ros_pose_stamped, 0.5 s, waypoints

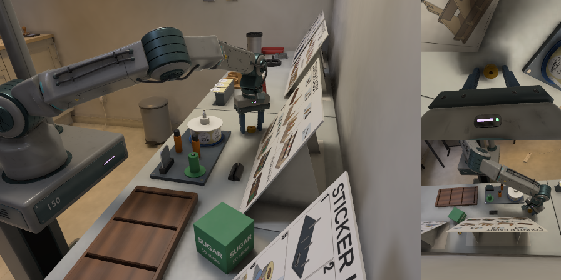R 499 480 774, -1 1 -100, -79 -61 1, 52. Camera 745 -404 1235, -37 80 -48, 92 38 -6
pose: {position: {x: 0.4992, y: 0.4802, z: 0.7738}, orientation: {x: -0.896, y: 0.443, z: 0.006, w: 0.000}}
gripper: {position: 0.0520}

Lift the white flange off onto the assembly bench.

pose: {position: {x: 0.4991, y: 0.4805, z: 0.8141}, orientation: {x: -0.897, y: 0.443, z: 0.007, w: 0.000}}
